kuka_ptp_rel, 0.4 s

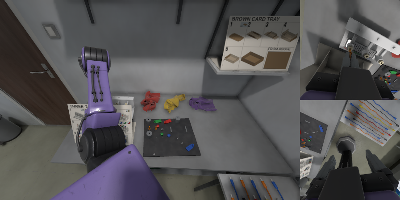R joints 168 33 40 112 -3 -99 76, 392 -161 492, 0 0 -100, 0 -100 0, 94. L joints 145 52 -68 74 38 -58 -10, 176 766 195, 0 0 -100, 91 -41 0, 6. Torso joints 825. Base. Head 53 45. Camera 99 65 783, 42 56 -71, 80 -60 0

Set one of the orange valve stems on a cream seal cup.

R: PTP_REL {A1 0.06, A2 0.07, A3 -0.03, A4 0.06, A5 -0.02, A6 -0.01, A7 0.00}
L: PTP_REL {A1 -1.22, A2 1.45, A3 1.51, A4 -0.62, A5 -0.56, A6 1.36, A7 -0.25}
L: GRIP(0.3)
